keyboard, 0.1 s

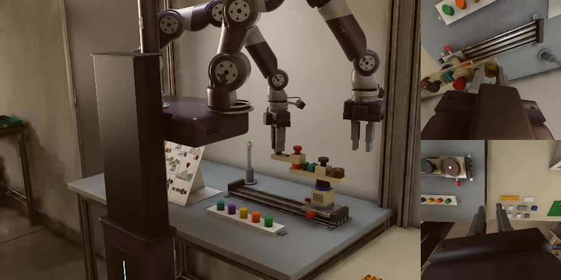R 394 341 1243, 0 100 0, 85 0 -53, 25. L 209 413 1533, 0 100 0, -25 0 97, 28. Base. Camera 623, -1 24 97, 100 3 0

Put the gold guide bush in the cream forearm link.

L> f1 x28
